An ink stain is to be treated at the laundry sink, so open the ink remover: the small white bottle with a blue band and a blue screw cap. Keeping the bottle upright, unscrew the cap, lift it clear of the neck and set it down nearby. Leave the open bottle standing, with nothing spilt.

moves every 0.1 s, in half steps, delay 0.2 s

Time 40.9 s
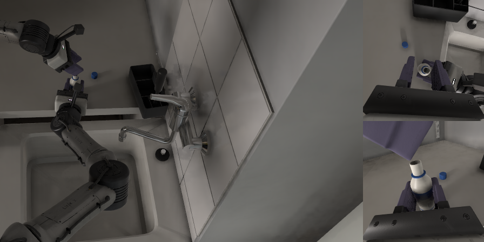C552 R476800502503501600600496497032e508762389 L476778498566573518527499404036e361750492

L519528502
L513522504500500500464
L507512503
L502504500
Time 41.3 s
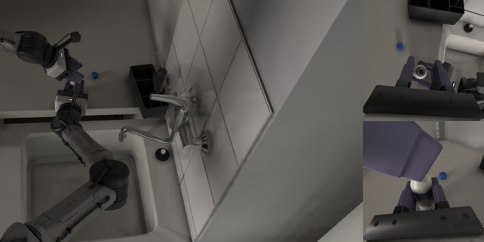C552 R476800502503501600600496497032e508762389 L478783498569570518527498404036e362754491

hold
hold
hold
hold
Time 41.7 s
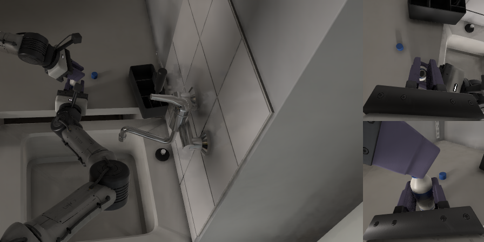C552 R476800502503501600600496497032e508762389 L479784498569570518527499404015e362754491

hold
R500500500500500500524
hold
hold
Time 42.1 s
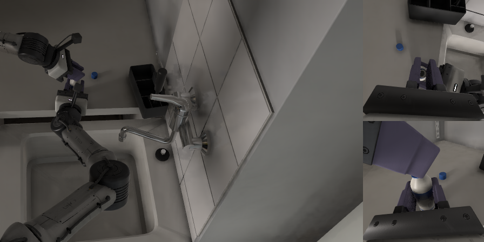C552 R476800502503500600600496497032e508762389 L479784498569570518527499404014e362754491

hold
hold
hold
hold
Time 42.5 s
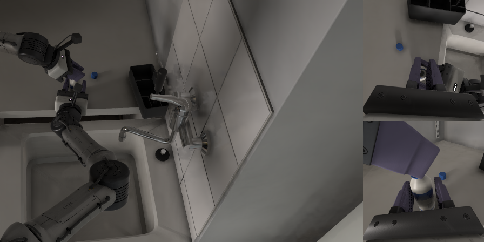C552 R477800502503500600600496497052e508762389 L479784498569570518527499404014e362754491

hold
R499500494
R498498482 L500500502
R500496461 L500494502
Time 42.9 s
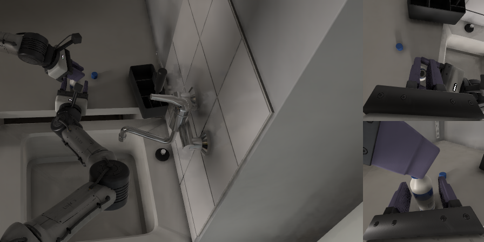C552 R476800501503500600600496497056e508762389 L479784498569570518527498404014e362754491

R500494439e545486470 L500482500
R502486428 L506466501
R500476429 L516454501e518478507
R501466436 L540450504e540474506
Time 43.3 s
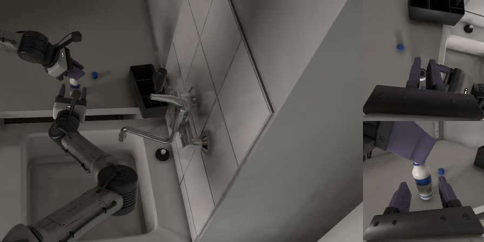C552 R476799490503501600600496497056e516760384 L479781498569570518527498404014e363753492

R503458444 L567458507
R504454450 L587464509
R505452452 L598466509
R504450450 L600470510
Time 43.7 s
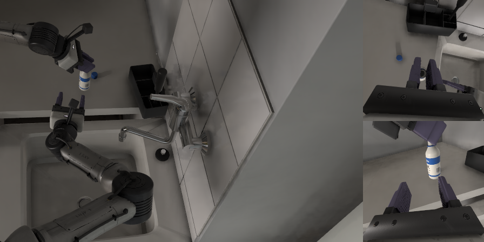C552 R476791478503501600600496497056e524754377 L491772499569570518527498404014e375749493

R502452451 L602472512
R502454451 L604476512
R503456453 L605480513
R502462461e522466477 L603488514e605480464
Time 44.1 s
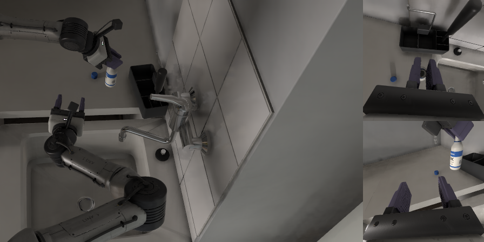C552 R477781468503501600600496497056e531747371 L512766502569570518527498404014e397747489

R503472473 L600494512
R501484485 L584498512
L559500508
L530500506
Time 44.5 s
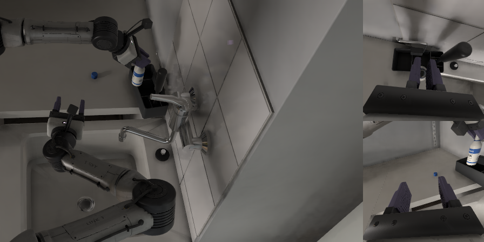C552 R478775462503500600600496497056e534742367 L532764504569570518526498404014e418743481

L511500504
hold
hold
hold
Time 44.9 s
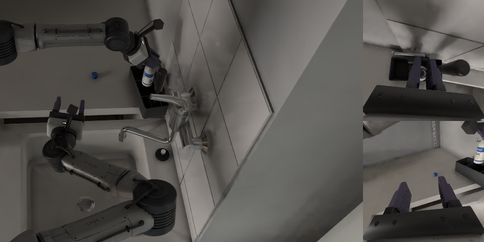C552 R477775461503500600600496497056e534742367 L536764505569570518527498404014e422743478

L500512500
L500524500
L498542500
L498554500
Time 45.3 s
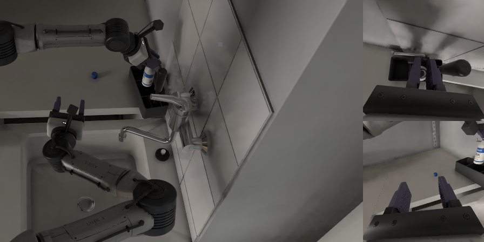C552 R478775462503500600600496497056e534742367 L536767505569570518527498404014e422744478

L498562500
L500556500
L502544500
L502530500
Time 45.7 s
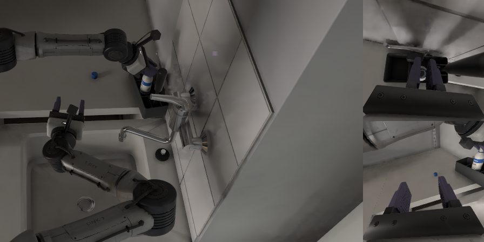C552 R478775461503500600600496497056e534742367 L536778505569570518527498404014e422750477

L500520500
L498512500500500500526
hold
hold
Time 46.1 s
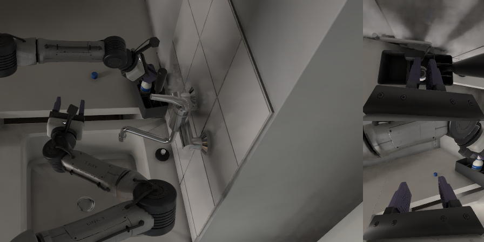C552 R478775461503500600600496497056e534742367 L536783505569570518527498404014e422753476

hold
hold
hold
hold
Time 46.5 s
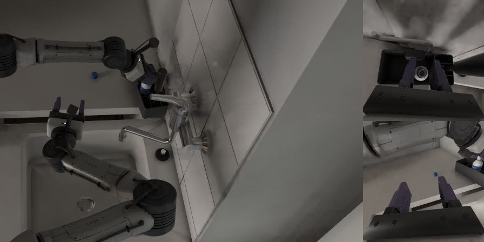C552 R478775461503500600600496497056e534742367 L536783505569570518527498404038e422753476

hold
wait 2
L493492497e490492510
L483482495e475488519
L464468493
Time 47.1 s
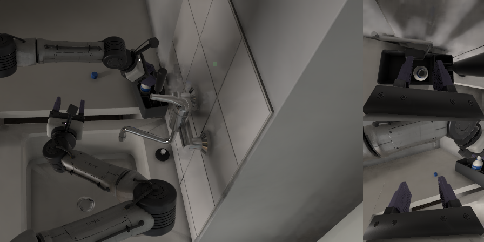C552 R478775461503500600600496497056e534742367 L536783504569570518527498404040e422752476

L451458488
L438446484
L431438481
L427434482
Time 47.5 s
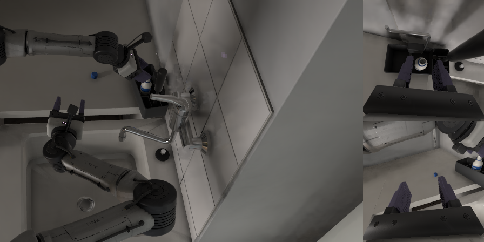C552 R478775461503500600600496497056e534742367 L526774502569570518527499404040e411749483

L431436483
L448450486
L465468491
L485484495
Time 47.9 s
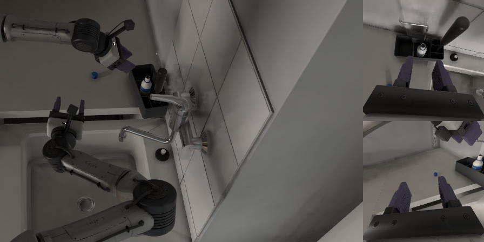C552 R477775462503500600600496497056e534742367 L513762499569570518527499404040e398745489

hold
hold
hold
L500500500
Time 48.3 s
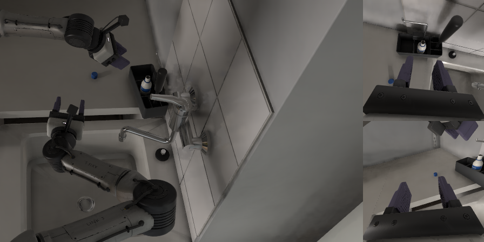C552 R478775461503500600600496497056e534742367 L511760498569570518527498404040e396744490

hold
hold
hold
hold
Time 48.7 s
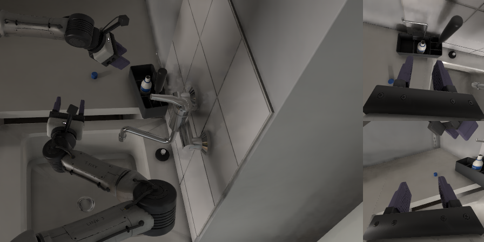C552 R478775461503500600600496497056e534742367 L511760498569570518527498404040e396744490

hold
hold
hold
hold
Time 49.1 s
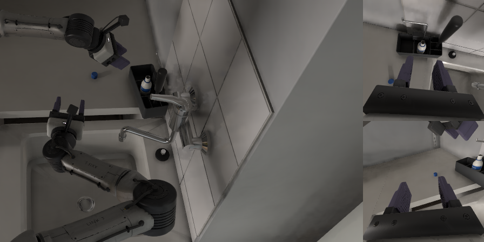C552 R478775461503500600600496497056e534742367 L511760498569570518527498404040e396744490

done
